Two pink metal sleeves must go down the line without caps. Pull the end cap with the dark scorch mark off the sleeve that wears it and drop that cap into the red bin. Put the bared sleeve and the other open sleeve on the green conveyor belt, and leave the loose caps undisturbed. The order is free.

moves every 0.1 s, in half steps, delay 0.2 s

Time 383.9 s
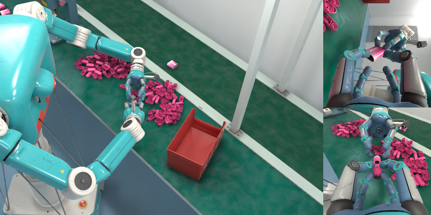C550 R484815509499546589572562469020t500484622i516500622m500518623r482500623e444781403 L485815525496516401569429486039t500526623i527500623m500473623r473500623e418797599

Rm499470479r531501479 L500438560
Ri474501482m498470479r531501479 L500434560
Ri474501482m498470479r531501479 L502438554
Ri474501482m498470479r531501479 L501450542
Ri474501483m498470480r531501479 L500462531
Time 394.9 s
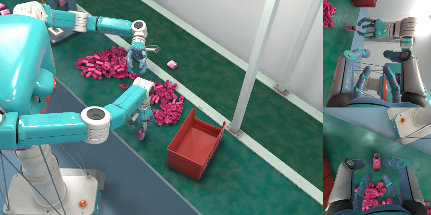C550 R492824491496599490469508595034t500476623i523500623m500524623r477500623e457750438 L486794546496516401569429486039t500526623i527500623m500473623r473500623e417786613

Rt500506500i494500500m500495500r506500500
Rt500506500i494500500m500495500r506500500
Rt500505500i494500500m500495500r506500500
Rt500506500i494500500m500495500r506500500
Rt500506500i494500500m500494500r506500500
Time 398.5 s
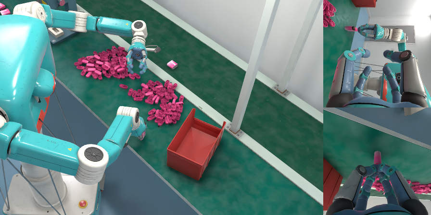C550 R490829487518593533467474591000t500495623i505500623m500505623r495500624e456756405 L486794546496516401569429486039t500526623i527500623m500473623r473500623e417786613

R500500500
R500502500
hold
hold
R498502499
R498504499
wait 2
R498508499
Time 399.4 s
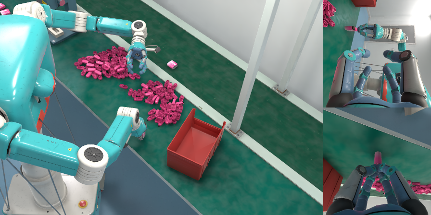C550 R490829487518592534467474591000t500495623i505500623m500505623r495500624e456756405 L486794546496516401569429486039t500526623i527500623m500473623r473500623e417786613

R498512499t500527478i463500464m500465466r538500463
Rt500524482i466500470m500468472r536500470
Rt500520486i471500477m500473479r531500477
Rt500516490i476500483m500478484r526500483
Ri477500484m500479485r524500483
R498514501t500517489i475500482m500477483r525500481
R499518502t500518488i474500481m500476482r526500480
R500522500t500519487i473500480m500475481r527500479
Rt500520487i472500479m500474481r528500479
Rt500516490i477500484m500479486r524500485
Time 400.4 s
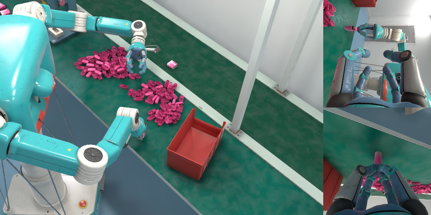C550 R490829487518592534467473591000t500494624i505500624m500506623r495500624e456756405 L486794546496516401569429486039t500526623i527500623m500473623r473500623e417786613

Rt500511493i484500490m500485491r518500491
Rt500508496i489500494m500491495r512500495
Ri488500493m500489494r512500493
R499526502t500510495i486500492m500487493r513500492
R499530502t500511494i485500491m500486492r514500491
Rt500512493i483500490m500485491r516500490
R500530500t500511494i485500492m500487493r515500493
Rt500508496i488500494m500490495r512500495
hold
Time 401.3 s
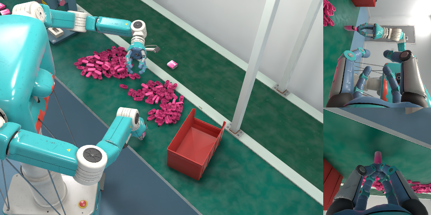C550 R490829487519592535467473590000t500493624i506500624m500507623r495500624e456757405 L486794546496516401569429486039t500526623i527500623m500473623r473500623e417786613

Rr512500495
R500534500
R498536499
hold
hold
R498540499
R498542499
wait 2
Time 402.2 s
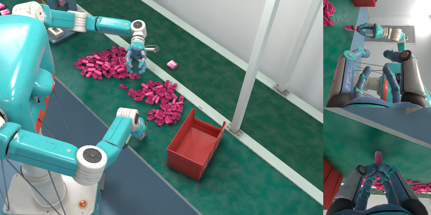C550 R490829487519592535467472590001t500493624i507500625m500507623r495500624e456757405 L485794546496516401569429486039t500526623i527500623m500473623r473500623e417786613

R504502501500500500500t500508496i489500494m500490496r511500495
Rt500505497i493500496m500494497r506500497
R505502503t500502499i499500498m500498499r501500498 L502498501
Rt500500499i500500499m500499500r499500498
Rt500501499m500499500
R498498499i499500499
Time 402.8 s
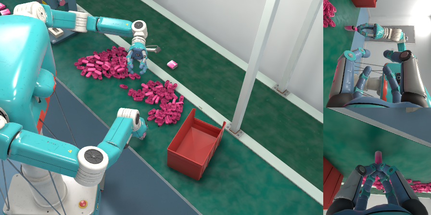C550 R491829487519591536467472590002t500492624i507500624m500508623r494500625e456757405 L486794546496516401569429486039t500526623i527500623m500473623r473500623e417786613

R498492499
R499484502498500501500
R501480504495500503500
R500482506491500504500t500494499i506500499m500506499r494500499
R502488509485500508500t500485499i515500499m500515499r485500499
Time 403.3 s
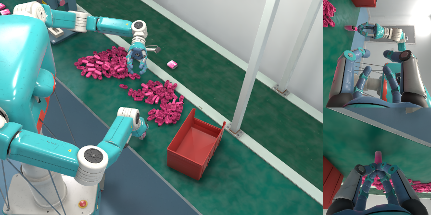C550 R491828487519592535467473590003t500492624i508500624m500508624r491500624e456756405 L486795546496516401569429486039t500526623i527500623m500473623r473500623e417786613

R503490511478500511500t500482499i519500499m500519499r481500499
R504490516474500514500t500486500r485500500
R504490516471500515500i509500500
R504492516473500515500
R503492513476500512500
